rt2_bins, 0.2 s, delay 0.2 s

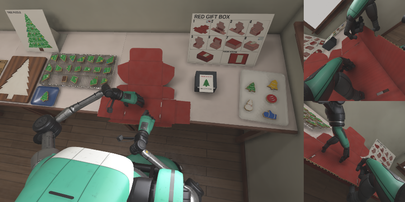R 379 -41 858, 33 -3 -94, 94 -8 34, 29, tips 16 17 107, 16 78 107, 6 44 75, -10 40 66, -21 39 60. L 480 61 816, 2 -1 -100, -9 100 -1, 80, tips 15 1 124, 21 -93 126, 4 -94 125, -12 -95 122, -27 -94 107. Base. Camera 149 -210 1764, 36 16 -92, 13 -98 -12

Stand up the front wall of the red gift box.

0 137 128 130 128 136 128 183 128 128 128 128 128 128 128 128 128 128 128 128 128 128 128 128 128 128 128 128 128 82 128 130 128 128 126 128 128 127 128 128 128 128 128 128 128 128 128 128
